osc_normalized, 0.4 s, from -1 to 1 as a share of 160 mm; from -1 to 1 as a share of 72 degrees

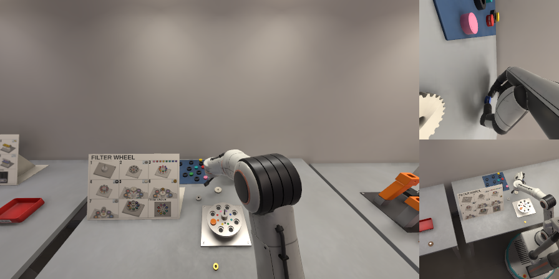R 723 -36 12, 10 -75 -65, 99 14 -1, 9, tips 25 44 154, 25 85 157, 9 63 90, -14 60 80, -31 59 73. Base. Camera 33 155 629, 88 -2 -47, -3 -100 0

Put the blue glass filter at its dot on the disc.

[0.001, 0.001, -0.036, 0.000, 0.000, 0.000, 1.00, -0.005, -0.018, 0.006, -0.006, 0.016, 0.008, 0.000, 0.003, 0.010, 0.001, 0.001, 0.014, 0.001, -0.004, 0.009, 0.000, 0.000, 0.000]
